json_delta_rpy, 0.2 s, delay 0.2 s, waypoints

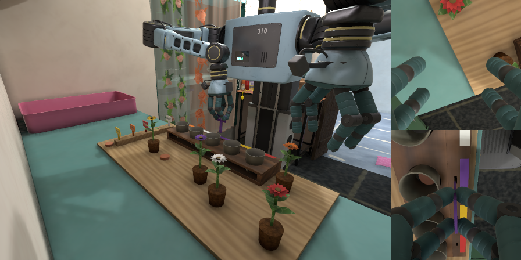R 265 -12 146, 0 14 -99, -100 2 0, 0, tips 19 -7 130, 19 6 131, -19 7 131, -19 -7 131. L 442 359 238, 1 0 -100, -44 -90 0, 58, tips 19 37 131, 19 -37 131, -19 -37 131, -19 36 131. Base. Camera 823 445 368, -64 -68 -36, -73 68 0

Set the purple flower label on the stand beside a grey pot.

{"right": {"position": {"x": -0.5, "y": 6.5, "z": -22.9}, "rotation": {"roll": 0.3, "pitch": -0.4, "yaw": 0.5}, "thumb": {"thumb_x": 0.0, "thumb_y": 8.5, "thumb_z": -4.0}, "index": {"index_x": 0.0, "index_y": -15.5, "index_z": -7.7}, "middle": {"middle_x": 0.0, "middle_y": -15.1, "middle_z": -7.8}, "ring": {"ring_x": 0.0, "ring_y": 15.8, "ring_z": -8.1}}, "left": {"position": {"x": 0.1, "y": -0.4, "z": 0.1}, "thumb": {"thumb_x": 0.0, "thumb_y": 0.2, "thumb_z": 0.0}, "index": {"index_x": 0.0, "index_y": -0.3, "index_z": 0.0}, "middle": {"middle_x": 0.0, "middle_y": 0.4, "middle_z": 0.1}, "ring": {"ring_x": 0.0, "ring_y": -0.4, "ring_z": 0.1}}, "base": {"forward": 0.6, "left": -0.4, "turn_left": 0.0}}
